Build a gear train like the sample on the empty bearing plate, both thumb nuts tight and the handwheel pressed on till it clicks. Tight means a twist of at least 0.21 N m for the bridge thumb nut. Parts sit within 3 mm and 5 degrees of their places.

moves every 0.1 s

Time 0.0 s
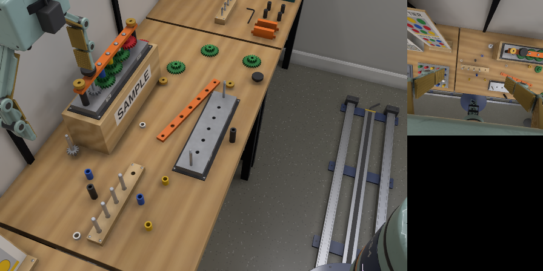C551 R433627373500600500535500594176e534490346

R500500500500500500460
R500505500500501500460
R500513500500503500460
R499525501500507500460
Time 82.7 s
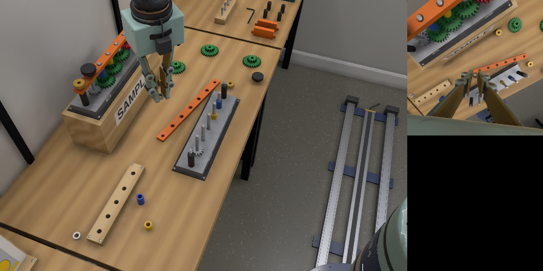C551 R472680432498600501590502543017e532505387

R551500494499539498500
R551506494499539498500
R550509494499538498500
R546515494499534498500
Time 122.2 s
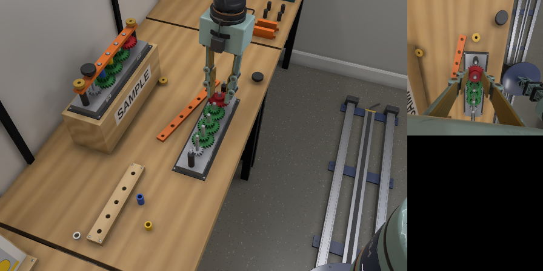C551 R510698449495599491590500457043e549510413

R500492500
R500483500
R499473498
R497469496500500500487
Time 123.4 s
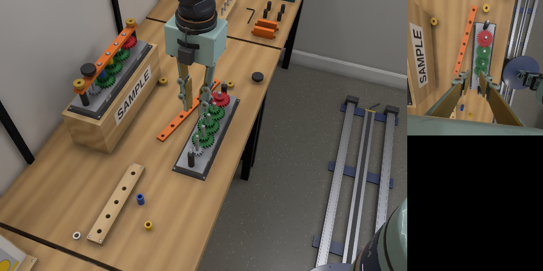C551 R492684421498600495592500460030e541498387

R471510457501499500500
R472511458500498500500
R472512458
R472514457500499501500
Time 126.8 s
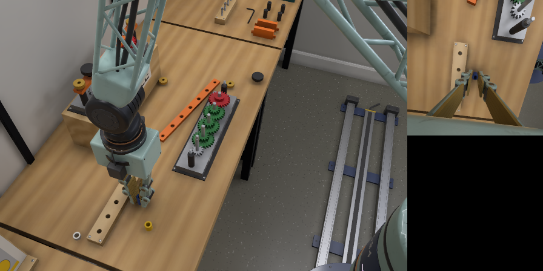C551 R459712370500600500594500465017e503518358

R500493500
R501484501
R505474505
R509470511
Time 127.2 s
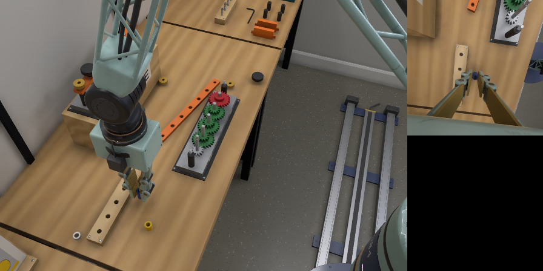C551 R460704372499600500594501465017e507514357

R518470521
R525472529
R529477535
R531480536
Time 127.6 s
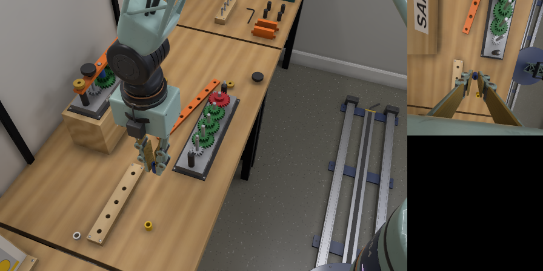C551 R470692384499600499594501465017e520504363

R532484537
R532485538
R532487539
R533490539
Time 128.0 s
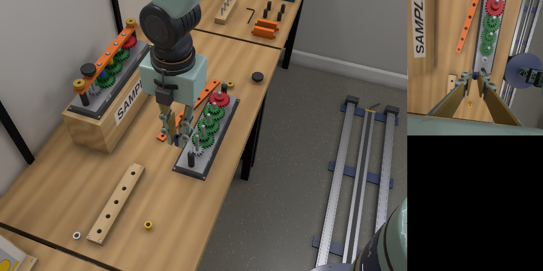C551 R482687399499600499594501465017e532498373

R533493538
R531497536
R526503531
R520507524
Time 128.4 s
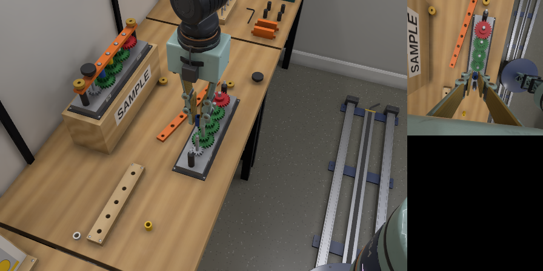C551 R496685415499600498594501465017e541496382

R512511514
R505513505
R501509501
hold
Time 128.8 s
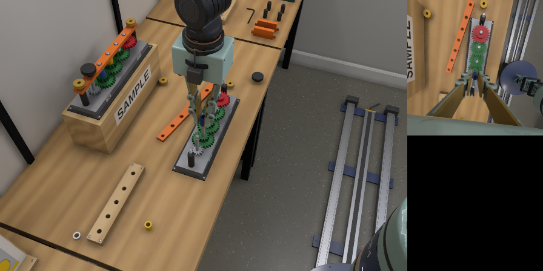C551 R498689417500600500594500465017e540499386

hold
hold
R500504500
R499508499
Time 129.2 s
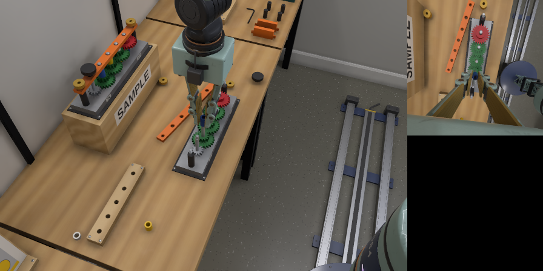C551 R498690417500600500594500465017e539499386

R499513500
R500516500
R500520500
R500521500
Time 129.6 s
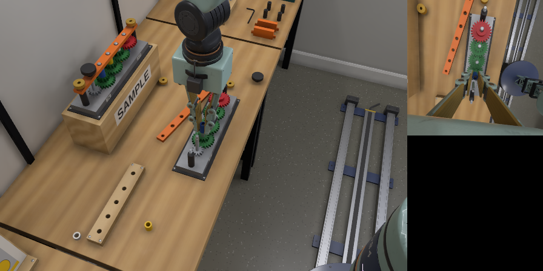C551 R498696417500600499594499465017e535504389

R500518500
R500512500
R500505500
hold
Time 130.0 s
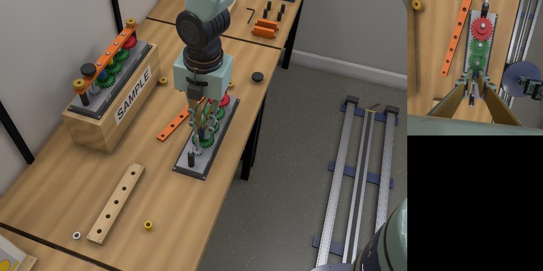C551 R498702417500600500594500465017e532507391

hold
R500501500500500500514
R500501500500500500513
hold
hold
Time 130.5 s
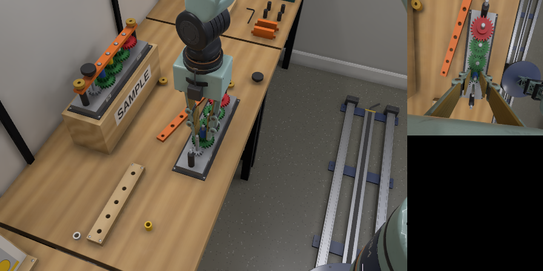C551 R498702417500600500594500465030e532507392

hold
hold
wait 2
R500492500
R500481500
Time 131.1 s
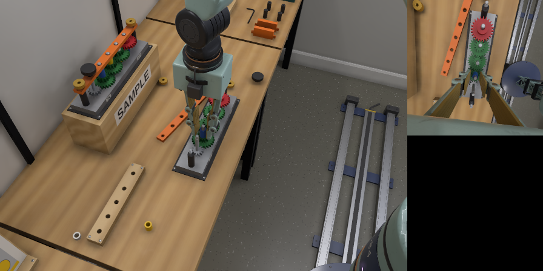C551 R498701417500600500594500465030e532507391

R500469499
R499464498500500500506
R495467489
R488475478
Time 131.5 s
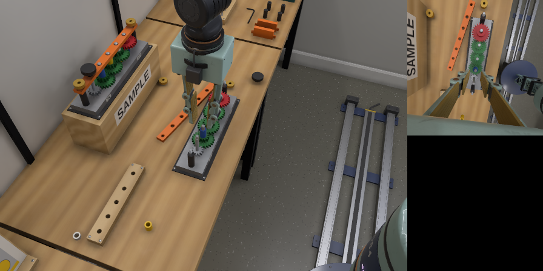C551 R497686414499600500594501465036e540497383

R481488465
R477499456
R475507452
R475511452
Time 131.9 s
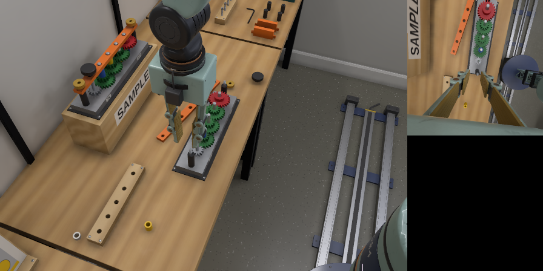C551 R487685396501600501594500465036e535495371

R476514452
R476517452
R476519453
R476520454
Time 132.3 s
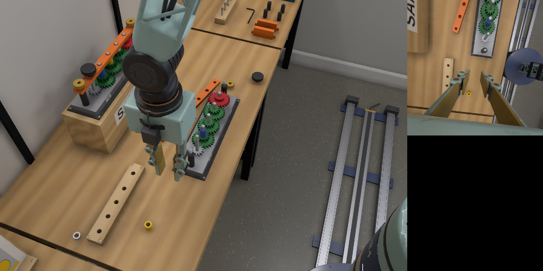C551 R478691378501600501594500465036e524500360

R477521454
R478522456
R480522460
R483520466
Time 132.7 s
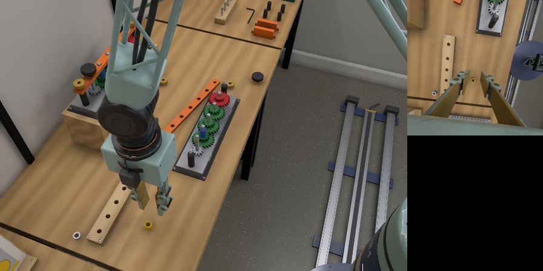C551 R468701358501600501594499465036e512507349

R488516476
R492512486
R497506494
hold
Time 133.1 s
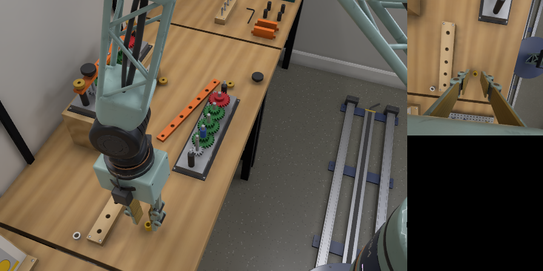C551 R465706353501600501594500465036e507511344

hold
R500501500
hold
hold
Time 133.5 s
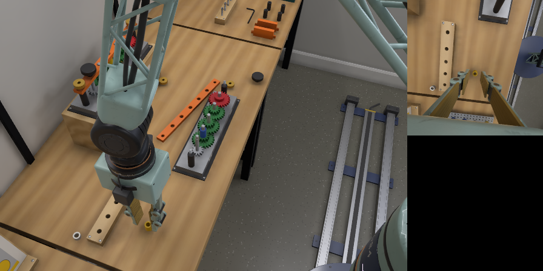C551 R465706353500600500594500465036e507511345

R500508500
R500516500
R499518500
R500513500
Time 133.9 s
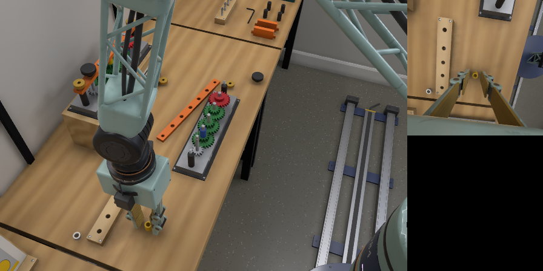C551 R465711353500600500594499465036e503515346

R500508500
hold
hold
R500499500500500500464
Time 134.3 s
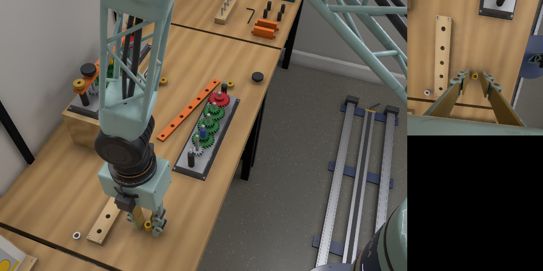C551 R465713353500600500594500465036e502516346

hold
hold
hold
hold
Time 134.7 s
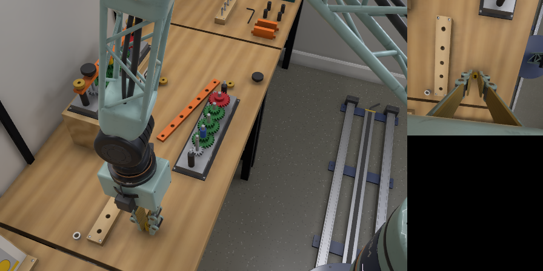C551 R465713353500600500594500465017e502516346

hold
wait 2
R501492501
R502483504
R508474515
